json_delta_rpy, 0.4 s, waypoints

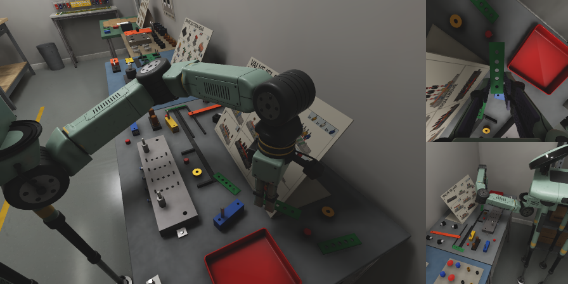R 688 -234 110, 1 0 -100, -84 -54 -1, 25. Base. Camera 480 -460 517, 27 72 -64, 91 -40 -6

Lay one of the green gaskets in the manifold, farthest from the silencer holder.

{"arm": {"position": {"x": -84.9, "y": 106.4, "z": -0.7}, "rotation": {"roll": 0.4, "pitch": 0.4, "yaw": 28.6}, "grip": 0.18}}
